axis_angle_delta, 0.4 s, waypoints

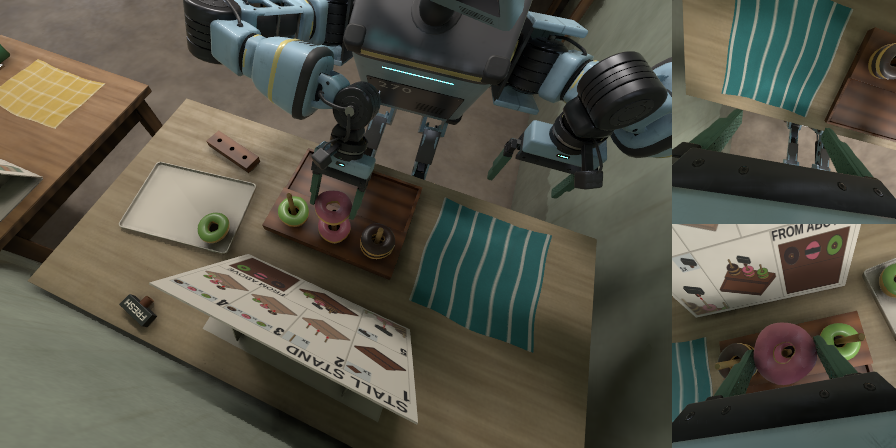R 535 -80 950, 50 -3 -87, -6 -100 0, 80. L 402 261 1025, 0 0 -100, 0 -100 0, 110. Base. Camera 821 25 1509, -40 -14 -91, -34 94 0

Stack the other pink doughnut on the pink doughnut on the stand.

right position: -0.1 0.1 -1.9; gripper: 7.7
left position: 0.0 0.0 0.0
base: 0.0 0.0 0.0
